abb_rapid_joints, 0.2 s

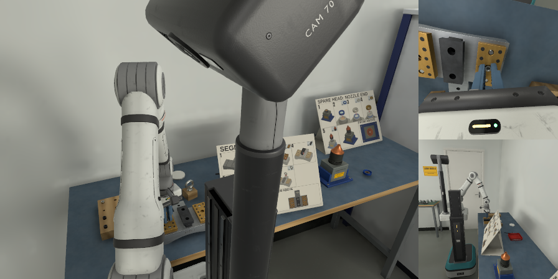R joints 111 31 125 -1 23 148, -91 -394 71, -1 0 -100, 98 22 -1, 10. Torso joints 588. Base. Camera 79 369 806, -36 -81 -47, -91 41 0
MoveAbsJ [110.7,31.5,125.2,-1.2,23.4,147.8], vmax, fine, tool0;
g_MoveTo 10.4;
Set_torso [587.7];
Set_base [0.0,0.0,0.0];

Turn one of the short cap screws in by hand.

MoveAbsJ [110.7,31.4,125.3,-0.6,23.1,166.7], vmax, fine, tool0;
g_MoveTo 0.4;
